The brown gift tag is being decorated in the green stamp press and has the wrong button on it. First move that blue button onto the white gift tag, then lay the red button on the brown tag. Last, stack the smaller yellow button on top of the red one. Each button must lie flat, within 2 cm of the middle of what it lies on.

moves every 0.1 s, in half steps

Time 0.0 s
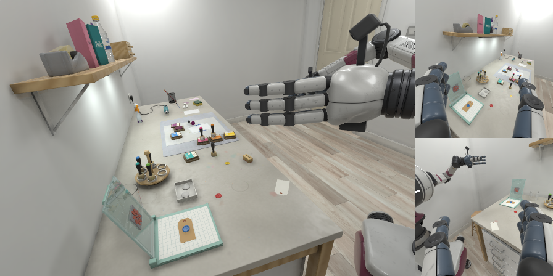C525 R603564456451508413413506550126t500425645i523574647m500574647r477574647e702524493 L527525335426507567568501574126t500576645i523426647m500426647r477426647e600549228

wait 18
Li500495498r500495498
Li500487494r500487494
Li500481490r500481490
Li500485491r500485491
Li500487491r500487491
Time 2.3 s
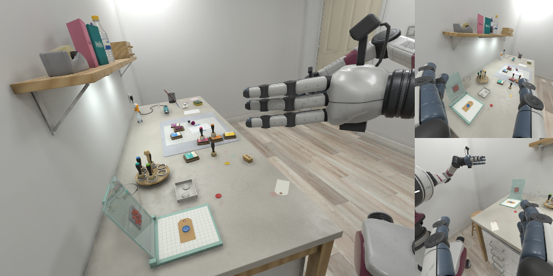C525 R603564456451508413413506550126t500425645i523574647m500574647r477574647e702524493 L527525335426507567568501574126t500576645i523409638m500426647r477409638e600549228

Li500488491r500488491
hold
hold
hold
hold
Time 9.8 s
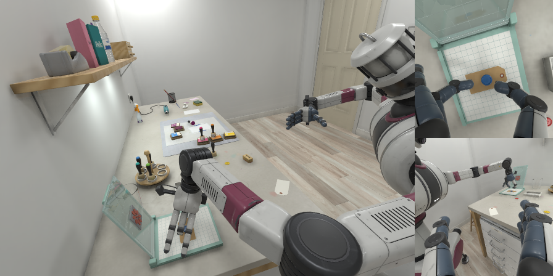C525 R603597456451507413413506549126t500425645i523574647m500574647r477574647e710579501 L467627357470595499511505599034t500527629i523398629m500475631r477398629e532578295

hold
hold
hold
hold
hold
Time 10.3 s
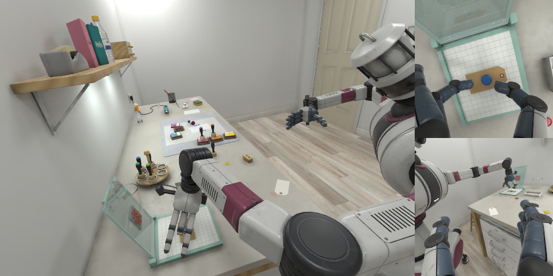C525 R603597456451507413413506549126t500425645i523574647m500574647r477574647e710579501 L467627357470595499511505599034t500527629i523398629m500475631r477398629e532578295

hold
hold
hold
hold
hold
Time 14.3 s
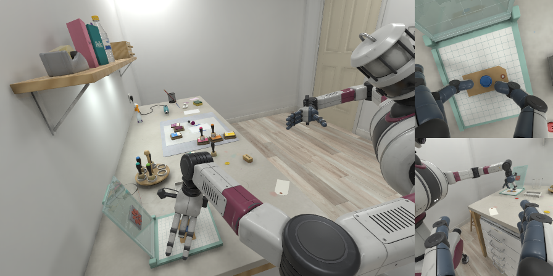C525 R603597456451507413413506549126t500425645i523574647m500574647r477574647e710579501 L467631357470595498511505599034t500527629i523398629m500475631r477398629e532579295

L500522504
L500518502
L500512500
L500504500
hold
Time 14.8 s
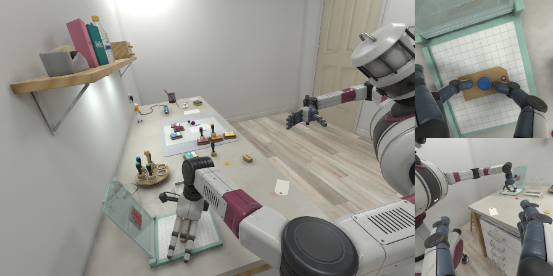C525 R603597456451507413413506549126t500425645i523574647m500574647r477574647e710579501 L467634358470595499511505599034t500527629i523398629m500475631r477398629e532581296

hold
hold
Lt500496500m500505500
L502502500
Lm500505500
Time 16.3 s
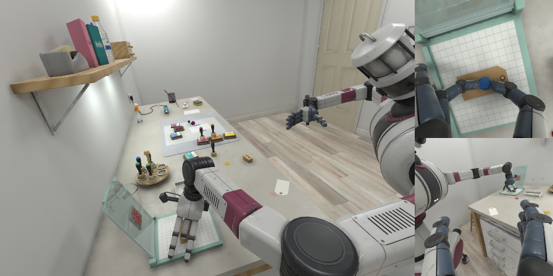C525 R603597456451507413413506549126t500425645i523574647m500574647r477574647e710579501 L467634358470595499511505599019t500521628i523403634m500485631r477403634e532581295

Li500506505r500506505
hold
L500500500i500501500r500501500
L500494500t500499500m500503499
L498488500i500497497r500499499
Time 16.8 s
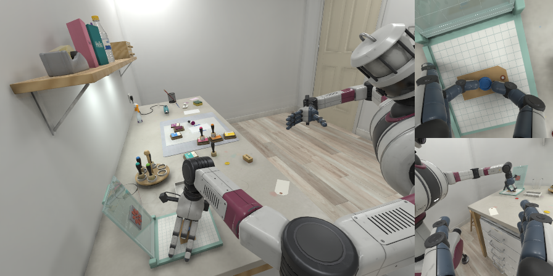C525 R603597456451507413413506549126t500425645i523574647m500574647r477574647e710579501 L467634358470595498511505599019t500521628i523409639m500485630r477406637e532581295

L498482500i500495496m500502499r500497498
L500480502i500494495
L500474502i500493495r500495496
L500470502
L500478500
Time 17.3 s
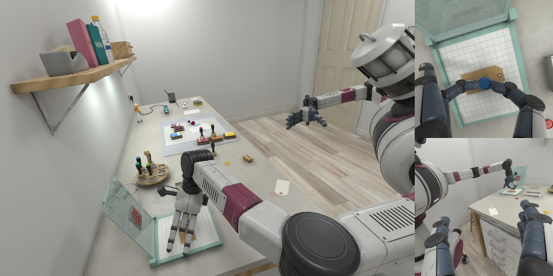C525 R603597456451507413413506549126t500425645i523574647m500574647r477574647e710579501 L467628358470595499511505599019t500522629i523406636m500485630r477405636e532578296

Li500497497r500497498
hold
hold
Li500497497
Lr500499499
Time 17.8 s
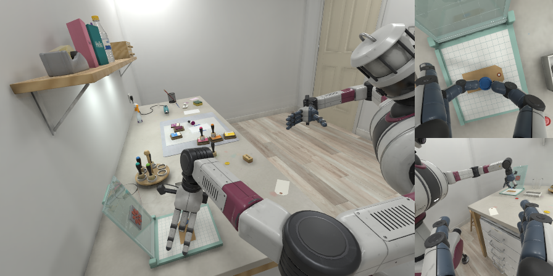C525 R603597456451507413413506549126t500425645i523574647m500574647r477574647e710579501 L467627358470595499511505599019t500522629i523407637m500485630r477403634e532578296

hold
hold
Li500495496r500501501
hold
hold
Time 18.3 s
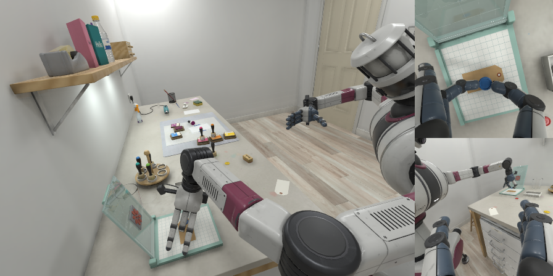C525 R603597456451507413413506549126t500425645i523574647m500574647r477574647e710579501 L467627358470595499511505599019t500522629i523406636m500485630r477403634e532578296

Lm500501500r500499499
hold
hold
Lt500498499m500503499
hold
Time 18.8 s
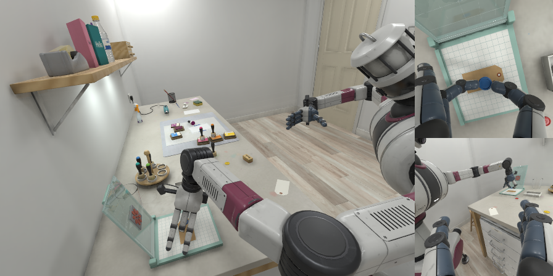C525 R603597456451507413413506549126t500425645i523574647m500574647r477574647e710579501 L467627358470595499511505599019t500521629i523405636m500485631r477404635e532578296

hold
hold
hold
hold
hold
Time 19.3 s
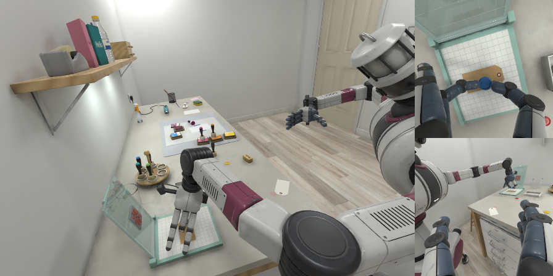C525 R603597456451507413413506549126t500425645i523574647m500574647r477574647e710579501 L467627358470595499511505599019t500521629i523405636m500485631r477404635e532578296

L528490515
L559482530498498500500
L583484540
L595496544
L601500544500498498500e499504506
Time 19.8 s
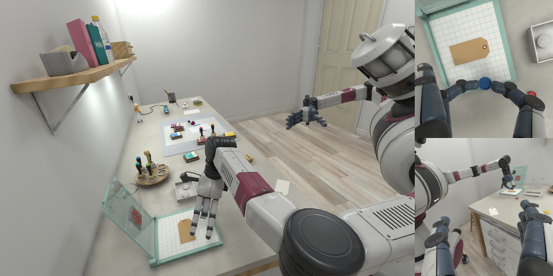C525 R603597456451507413413506549126t500425645i523574647m500574647r477574647e710578501 L486624367469595498510506599019t500521629i523405636m500485631r477404635e532576295

L603498544500496498500
L603498544498496498500
L603500546498496498500
L603502548498496498500
L604502550
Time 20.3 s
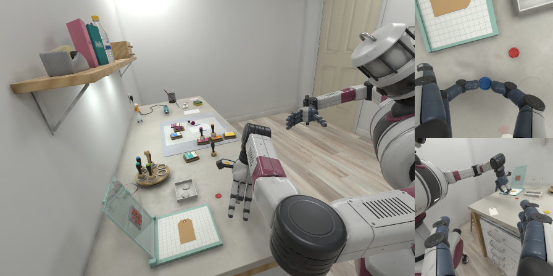C525 R603597456451507413413506549126t500425645i523574647m500574647r477574647e710578501 L514624379469595495506507600019t500521629i523405636m500485631r477404635e531575302

L603504548498496498500e494476559
L603504546e496464563
L605504545500496498500e499464568
L605508547e504460578
R500500500 L603512548498498498500e509462586
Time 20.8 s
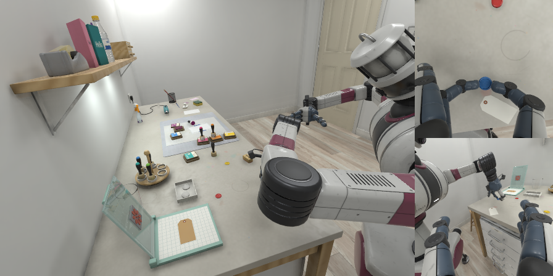C525 R603597456451507413413506549126t500425645i523574647m500574647r477574647e710579501 L541625391469595494503508600019t500521629i523405636m500485631r477404635e530567320

L597520544498498498500e513480589
L582538538e510506577
L565552529500498498500
L538548516
L515536507
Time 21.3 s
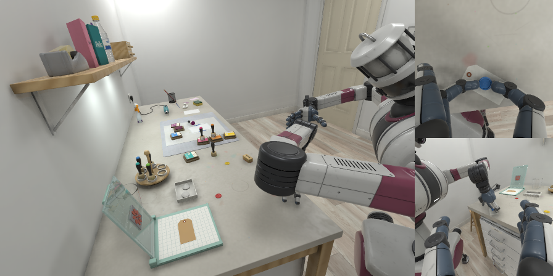C525 R603597456451507413413506549126t500425645i523574647m500574647r477574647e710579501 L558636399469595492501509600019t500521629i523405636m500485631r477404635e532567339

L502520500
hold
L500506500
hold
hold
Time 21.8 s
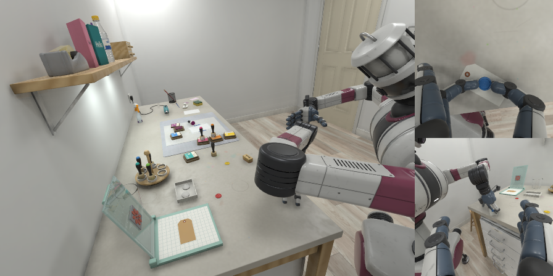C525 R603597456451507413413506549126t500425645i523574647m500574647r477574647e710578501 L558636399470595492502508600019t500521628i523405636m500484631r477404635e532568340

hold
hold
hold
hold
Lt500499500i500498499m500502499
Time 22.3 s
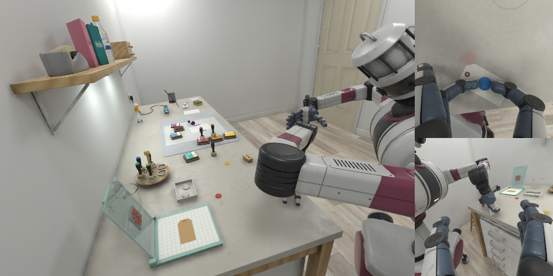C525 R603597456451507413413506549126t500425645i523574647m500574647r477574647e710578501 L558636399470595493502508600019t500521628i523405636m500484631r477404635e532569340

Lt500499500i500499500m500501500r500499500
Lt500502500m500499500
Lt500503500m500497500
Lt500505501m500496500r500503502
Lt500508502i500498498m500491500r500499500
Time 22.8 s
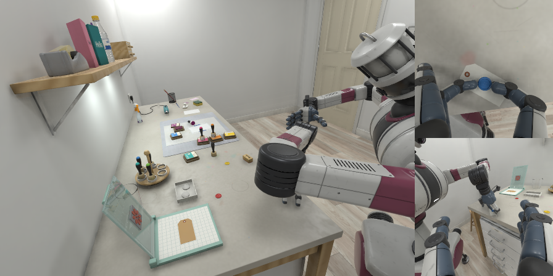C525 R603597456451507413413506549126t500425645i523574647m500574647r477574647e710578501 L559637399470595493502508600023t500522627i523405636m500481631r477403634e532569340

Lt500510503i500495496
Lt500510503m500495500r500496497
Lt500509503i500493494r500495496
Lt500508504
Lt500507504i500496497
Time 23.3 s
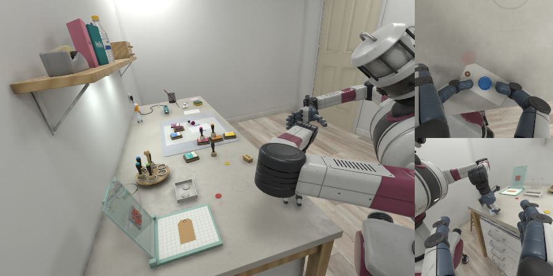C525 R603597456451507413413506549126t500425645i523574647m500574647r477574647e710578501 L559636399470595493502508600036t500529627i523401632m500475631r477398630e532569339

Lt500507504i500496496
L496496500t500506504i500497497
L494478501
L480456500498498500500t500503503
L454440499500492500500t500496500
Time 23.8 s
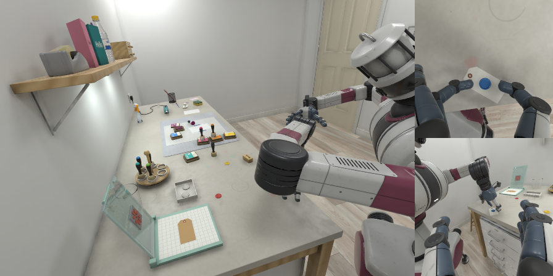C525 R603597456451507413413506549126t500425645i523574647m500574647r477574647e710579501 L556630399470595492500508600042t500534631i523397629m500475631r477398630e532566338

L425448496500488500500t500493498
L403470494500484500500
L391488491502482500500e492508459
L389494491502480502500e492512465
L387498492502480502500
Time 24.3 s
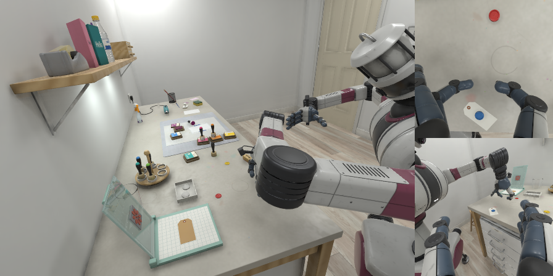C525 R603597456451507413413506549126t500425645i523574647m500574647r477574647e710579501 L532624398472595489486507599035t500528629i523397629m500475631r477398630e531564328

L387502496502480502500
L389506495502480504500
L389510495502482504500
L401516494502486502500
L423526492502490502500
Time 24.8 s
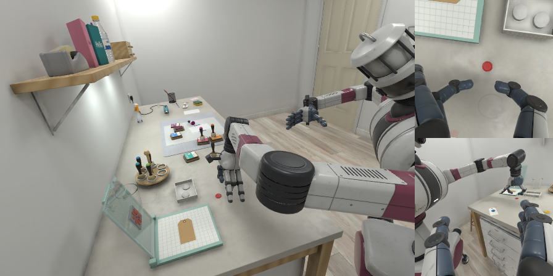C525 R603597456451507413413506549126t500425645i523574647m500574647r477574647e710579501 L501626396474596486469506595035t500528629i523397629m500475631r477398630e530567327

L451528493
L479518496
L496504500500500502500
L500500502
hold
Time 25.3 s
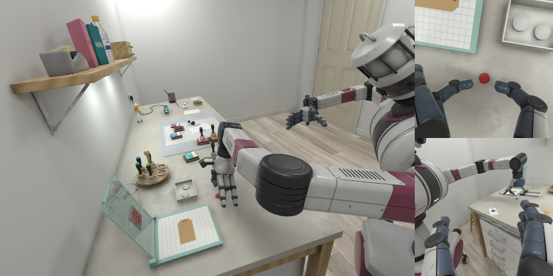C525 R603597456451507413413506549126t500425645i523574647m500574647r477574647e710579501 L496629395473595486467505594035t500528629i523397629m500475631r477398630e530569327

hold
hold
hold
hold
hold
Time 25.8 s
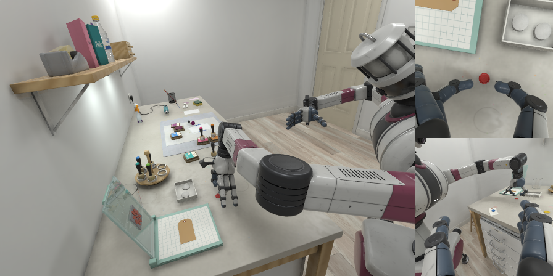C525 R603597456451507413413506549126t500425645i523574647m500574647r477574647e710579501 L496629395473595486467505594035t500528629i523397629m500475631r477398630e530569327

hold
hold
hold
hold
hold
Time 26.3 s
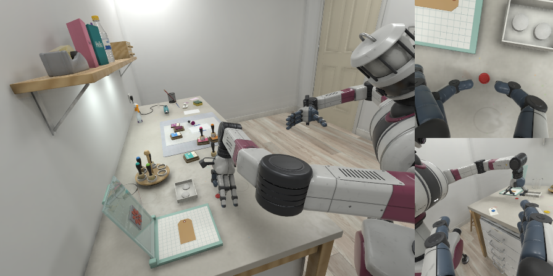C525 R603597456451507413413506549126t500425645i523574647m500574647r477574647e710579501 L496629395473595486467505594035t500528629i523397629m500475631r477398630e530569327

hold
hold
hold
hold
hold
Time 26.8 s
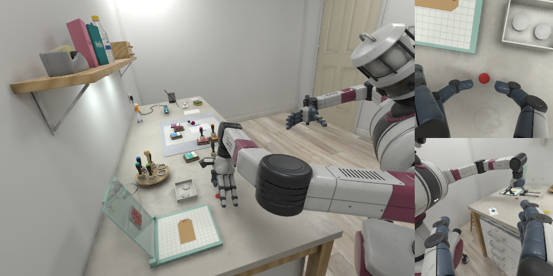C525 R603597456451507413413506549126t500425645i523574647m500574647r477574647e710579501 L496629395473595486467505594035t500528629i523397629m500475631r477398630e530569327

hold
hold
hold
L500502500
L500512498
L498524498
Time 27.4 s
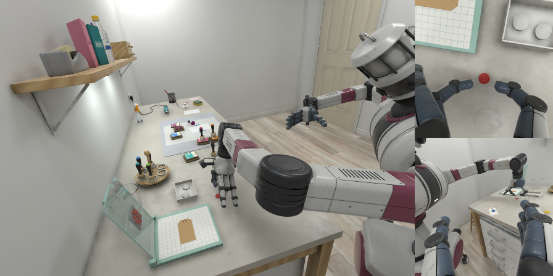C525 R603597456451507413413506549126t500425645i523574647m500574647r477574647e710579501 L496630395473595486468505594035t500528629i523397629m500475631r477398630e530569327

L496530498
L498530498
L500522498
L500514500
L500508500
